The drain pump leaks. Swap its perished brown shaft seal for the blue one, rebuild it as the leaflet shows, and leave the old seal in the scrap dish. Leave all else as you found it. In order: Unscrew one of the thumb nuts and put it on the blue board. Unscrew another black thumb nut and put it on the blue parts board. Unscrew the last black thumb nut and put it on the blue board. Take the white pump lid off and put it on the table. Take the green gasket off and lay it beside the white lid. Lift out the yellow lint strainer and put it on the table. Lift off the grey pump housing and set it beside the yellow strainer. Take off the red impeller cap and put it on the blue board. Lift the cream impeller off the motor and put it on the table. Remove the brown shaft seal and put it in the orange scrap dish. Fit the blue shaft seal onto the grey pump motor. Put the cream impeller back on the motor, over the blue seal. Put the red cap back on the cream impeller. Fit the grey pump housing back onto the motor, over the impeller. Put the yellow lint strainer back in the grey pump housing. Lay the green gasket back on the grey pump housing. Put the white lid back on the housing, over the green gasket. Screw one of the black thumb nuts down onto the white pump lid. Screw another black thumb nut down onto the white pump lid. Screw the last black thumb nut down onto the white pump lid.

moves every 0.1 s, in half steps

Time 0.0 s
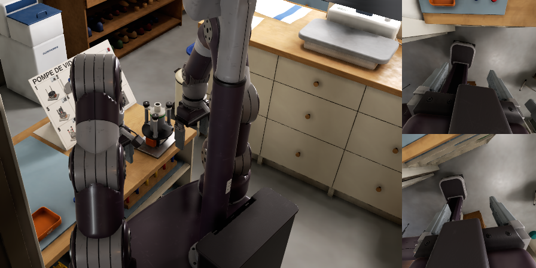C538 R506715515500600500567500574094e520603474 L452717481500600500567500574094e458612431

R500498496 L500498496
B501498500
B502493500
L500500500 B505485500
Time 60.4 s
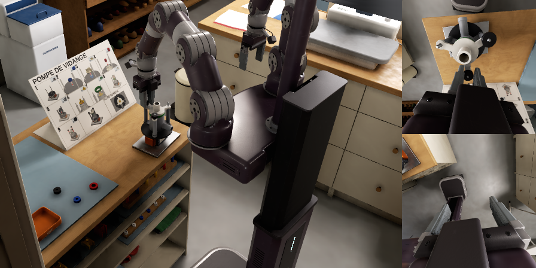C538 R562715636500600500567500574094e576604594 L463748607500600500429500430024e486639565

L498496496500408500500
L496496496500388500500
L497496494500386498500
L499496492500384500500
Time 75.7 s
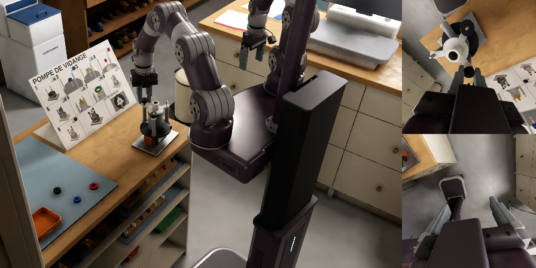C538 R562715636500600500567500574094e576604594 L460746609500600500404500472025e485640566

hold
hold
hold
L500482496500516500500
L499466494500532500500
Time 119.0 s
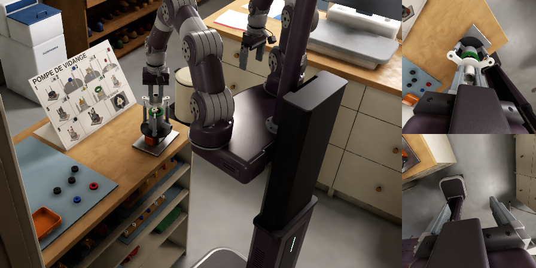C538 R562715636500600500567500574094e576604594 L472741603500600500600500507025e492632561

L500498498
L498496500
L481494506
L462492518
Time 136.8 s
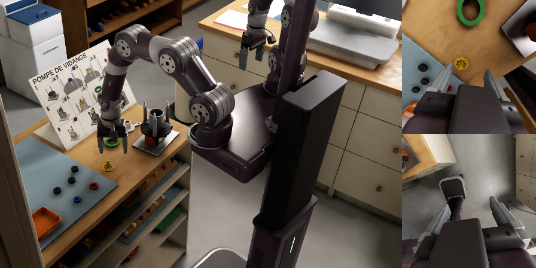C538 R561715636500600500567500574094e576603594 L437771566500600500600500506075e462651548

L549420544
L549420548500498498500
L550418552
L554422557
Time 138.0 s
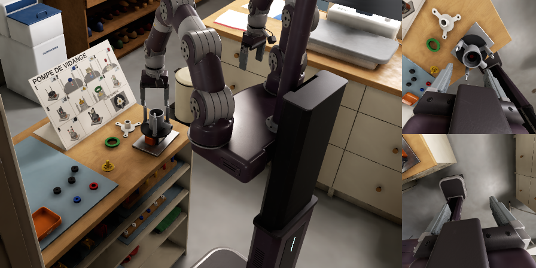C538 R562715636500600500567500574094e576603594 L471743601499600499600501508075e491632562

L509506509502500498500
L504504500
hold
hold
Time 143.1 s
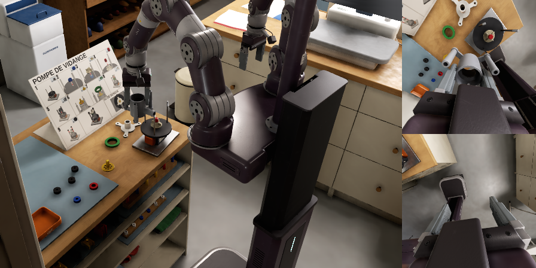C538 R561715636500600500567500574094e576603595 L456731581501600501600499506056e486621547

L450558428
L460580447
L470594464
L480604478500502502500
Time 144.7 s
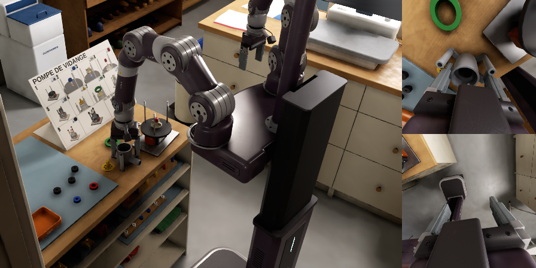C538 R561715636500600500567500574094e576603594 L447779570500600500600500505075e465657554

hold
hold
hold
L502474500
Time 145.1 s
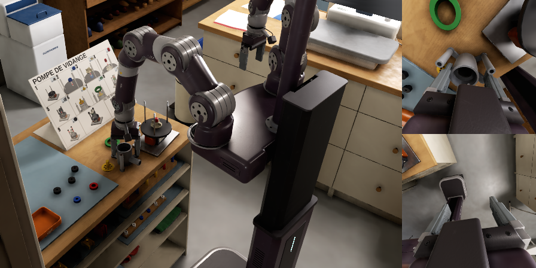C538 R562715636500600500567500574094e576603594 L447779570500600500600500505075e465656553

L504446502
L507420509
L514408516500500500460
L521402529500500500460
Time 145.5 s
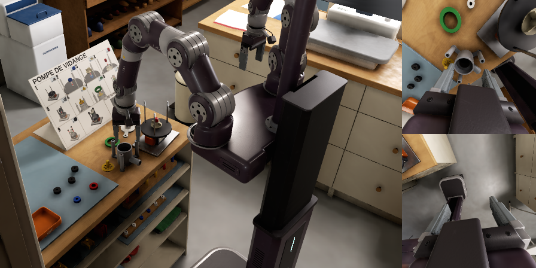C538 R561715636500600500567500574094e576603594 L449762573500600501600500506051e470644552

L530406540500500500465
L540416551
L550428558498498498500
L556444569
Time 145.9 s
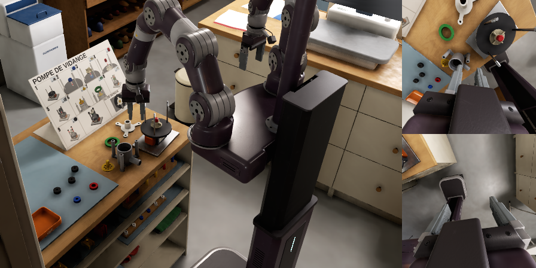C538 R561715636500600500567500574094e576603595 L457745584499600500600501506032e481631553

L558460575500498498500
L558478577
L556492571
L546502554
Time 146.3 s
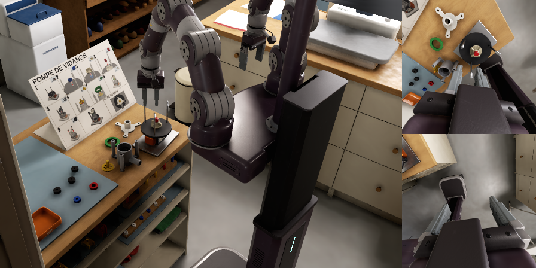C538 R562715636500600500567500574094e576603594 L469741600500600500600500507032e489630559

L534506534
L520508516
L509506507
L502504500
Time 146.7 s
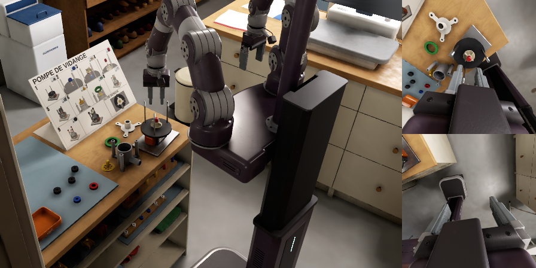C538 R562715636500600500567500574094e576603594 L472743603500600500600500507032e492633563

hold
hold
hold
L500512496500498500500
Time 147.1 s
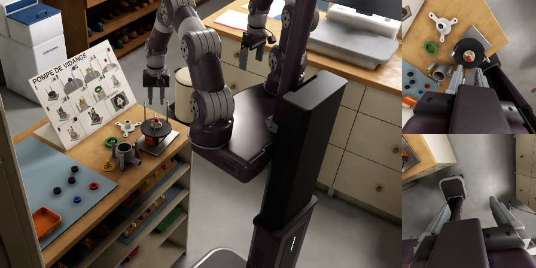C538 R562715636500600500567500574094e576603594 L472744603500600500600500507032e492633563

L501530494
L500556496
L500572496
L502572496
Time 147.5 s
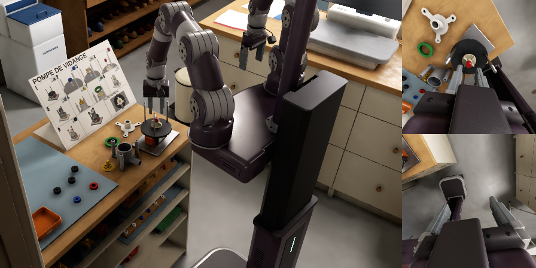C538 R562715636500600500567500574094e576603594 L472756603500600500600500508032e490640567

L504558496
L502538498
L500520498
hold
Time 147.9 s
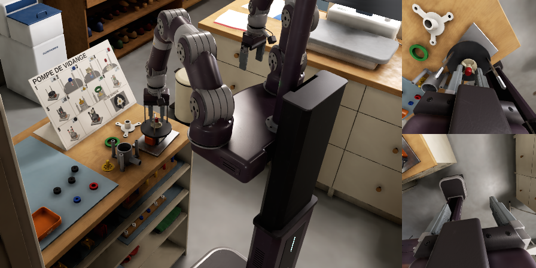C538 R562715636500600500567500574094e576603594 L472764603500600500600500508032e488647569

hold
hold
L500498498500500500468
hold
hold
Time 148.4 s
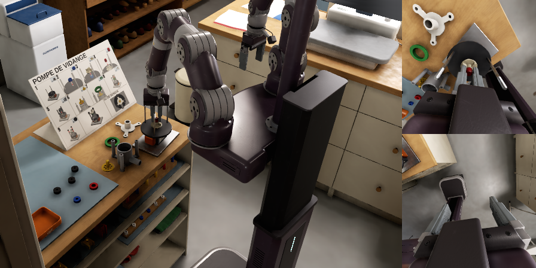C538 R561715636500600500567500574094e576603594 L472764603500600500600500508015e488647569

hold
hold
hold
L502490498
L500480498
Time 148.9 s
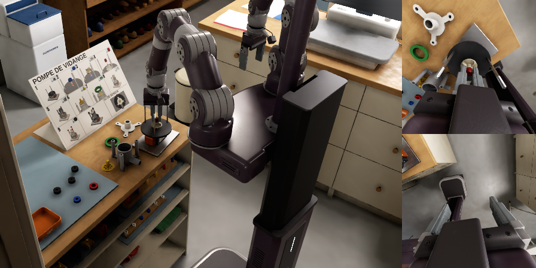C538 R561715636500600500567500574094e576603594 L472763603500600500600500508015e489647569

L500460498
L498444498
L496428498
L496422498
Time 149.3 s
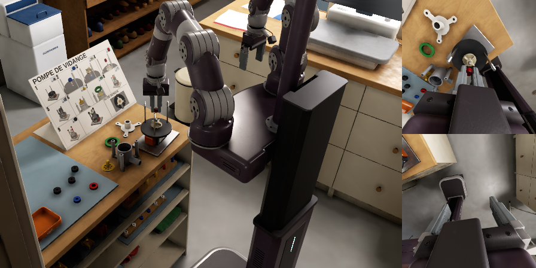C538 R562715636500600500567500574094e576603594 L472752603500600500600500508015e490639566

L500436498
L502460498
L502482498
L500492500
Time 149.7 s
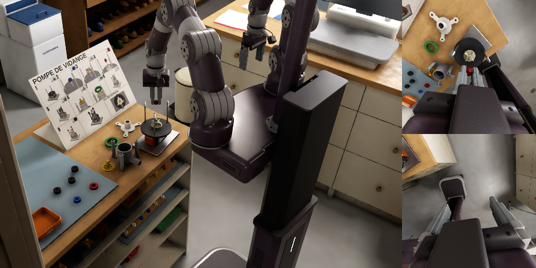C538 R562715636500600500567500574094e576603594 L472743603500600500600500508015e492633563

hold
hold
L483502476
L463506453
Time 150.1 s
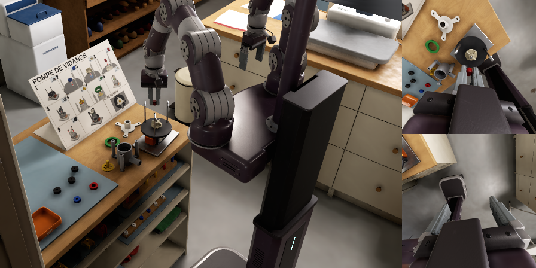C538 R562715636500600500567500574094e576603594 L470743601500600500600500508015e491632562

L441514437
L428524425
L422534423
L424544423500502502500
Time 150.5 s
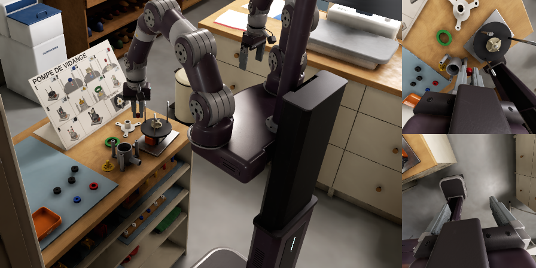C538 R561715636500600500567500574094e576603594 L455749586501600500600499508015e481634556

L428552425
L430556427
L428558425
L428558423
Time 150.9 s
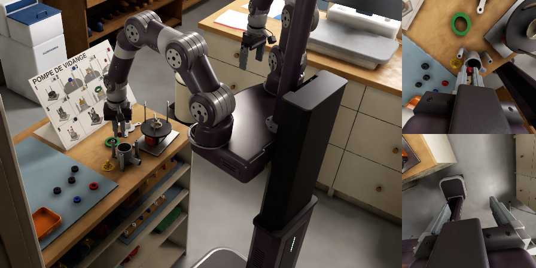C538 R562715636500600500567500574094e576603594 L439762570501600500600499507015e468642550

L430556427500502502500
L431554432
L431554434
L433556432
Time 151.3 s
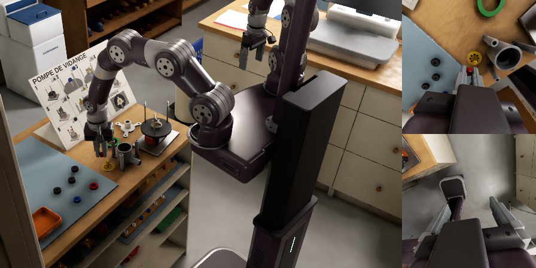C538 R561715636500600500567500574094e576603594 L426772558501600501600499506015e456654541

L440558441
L449558452
L469548468
L486534480
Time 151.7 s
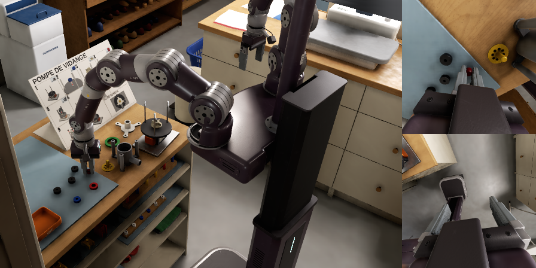C538 R561715635500600500567500574094e576603594 L416785547501600500600499506015e449667534

L497520492
L500510496500502502517
hold
hold
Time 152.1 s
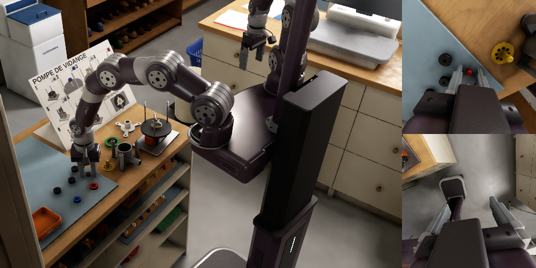C538 R561715636500600500567500574094e576603594 L415787546500600500600500505032e448670534

hold
hold
hold
hold
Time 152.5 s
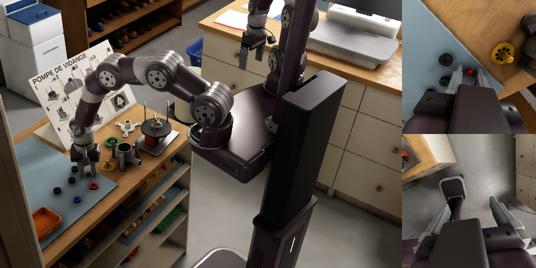C538 R561715636500600500567500574094e576603594 L415787546500600500600500505032e448670534

hold
L504498500
hold
hold
L502498500
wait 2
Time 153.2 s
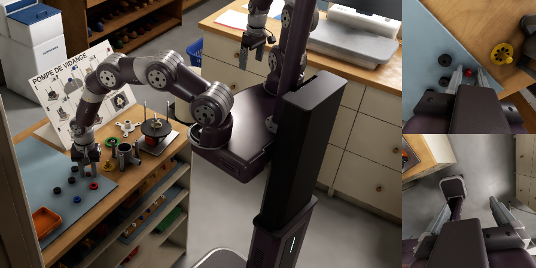C538 R561715636500600500567500574094e576603594 L416787547500600500600500505032e448669534

L502470500
L507440505
L522420521500504500500
L542418535500512500524
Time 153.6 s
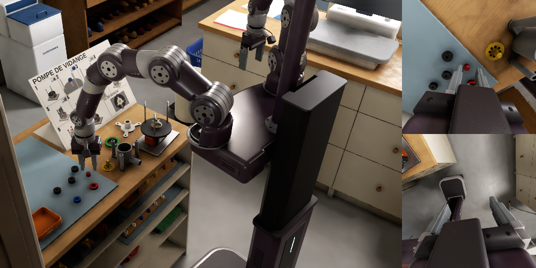C538 R561715635500600500567500574094e576603594 L417777549500600500600500504032e451660535

L559422551500518500500
L569428562500520498500
L575432569500520498500
L578434571500520498500
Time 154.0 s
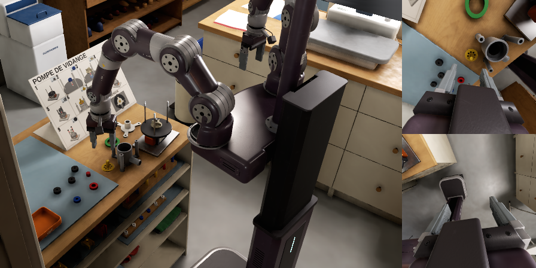C538 R561715636500600500567500574094e576603594 L431762561499600500600501491056e461644542

L576438571500522498500
L575444569500522498500
L574446571500522498500
L576448575500522498500
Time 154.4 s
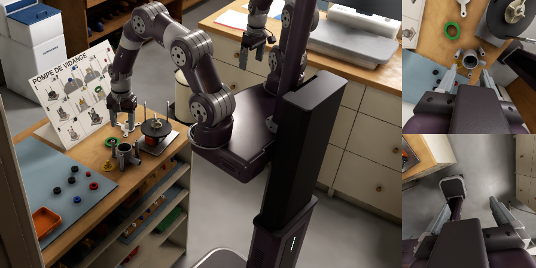C538 R562715636500600500567500574094e576603594 L444751574499600500597501477056e474634550

L578454575500522498500
L578464573500522498500
L578476575502520498500
L576488573502520498500
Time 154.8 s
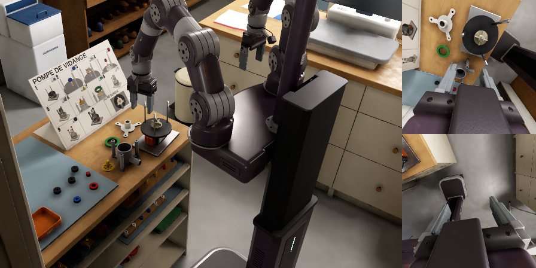C538 R562715636500600500567500574094e576603594 L462742592499600500592501461056e486630556

L564500560500516498500
L545508543500510498500
L525508525
L511506509
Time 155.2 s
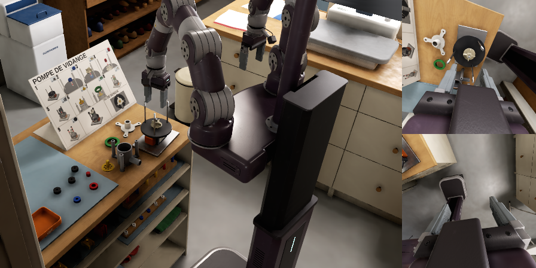C538 R562715636500600500567500574094e576603594 L472744602500600499589500454056e492633562

L504504502502502500500
hold
hold
hold
hold
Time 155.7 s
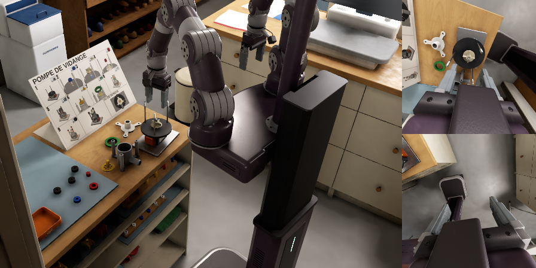C538 R562715636500600500567500574094e576603594 L473744603500600500588500453056e492633563

L500498496
L499498494
hold
hold
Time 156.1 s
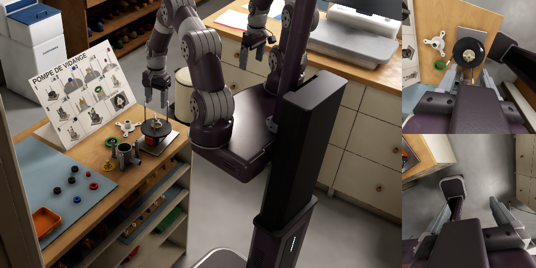C538 R562715636500600500567500574094e576603594 L472744602500600500588500453056e492633563

hold
L498514500500498500500
L498534502
L498560502
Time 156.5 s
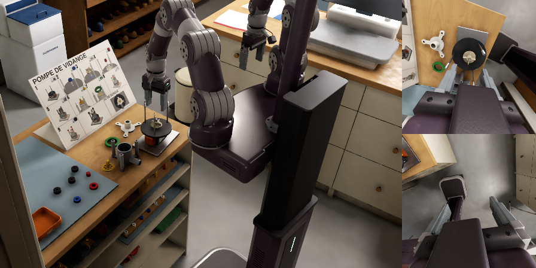C538 R562715636500600500567500574094e576603594 L472749603500600500589500454056e491636564

L500576500
L501580494
L501570494
L500546496
